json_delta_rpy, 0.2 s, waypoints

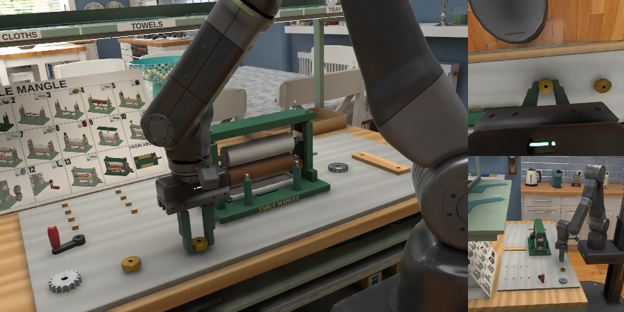R 381 232 812, 0 0 -100, 0 100 0, 29. Base. Camera -240 480 1184, 84 -44 -32, -49 -87 -7

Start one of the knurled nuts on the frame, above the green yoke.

{"arm": {"position": {"x": 0.0, "y": 0.0, "z": 20.0}, "rotation": {"roll": -0.1, "pitch": -0.1, "yaw": -0.3}, "grip": 0.21}, "base": {"forward": 0.3, "left": 0.1, "turn_left": 0.0}}
